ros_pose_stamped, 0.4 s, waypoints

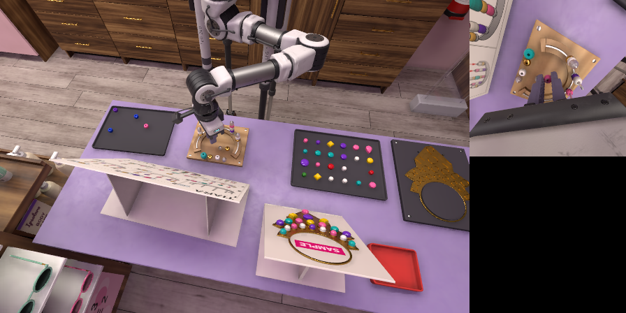R 643 117 60, -1 0 -100, -63 -78 1, 15. Base. Camera 1027 354 714, -46 -19 -87, -35 93 -1
pose: {position: {x: 0.6435, y: 0.1166, z: 0.0600}, orientation: {x: 0.942, y: -0.335, z: -0.003, w: 0.002}}
gripper: {position: 0.0148}
base: {forward: 0.0000, left: 0.0000, turn_left: 0.000}

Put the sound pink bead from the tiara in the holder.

pose: {position: {x: 0.6511, y: 0.1224, z: 0.0266}, orientation: {x: 0.865, y: -0.501, z: 0.000, w: 0.001}}
gripper: {position: 0.0298}
